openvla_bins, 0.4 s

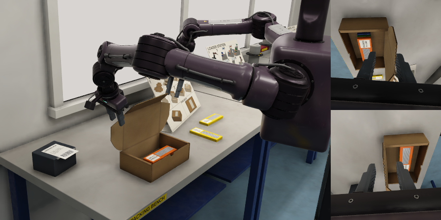R 30 -70 1580, -26 96 11, 79 27 -54, 36. L -169 33 1312, 11 70 71, -75 -41 52, 36. Base. Camera 737, 4 -93 -36

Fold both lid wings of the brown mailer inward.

128 139 128 130 127 130 84 117 131 130 103 119 118 83 128 128 128
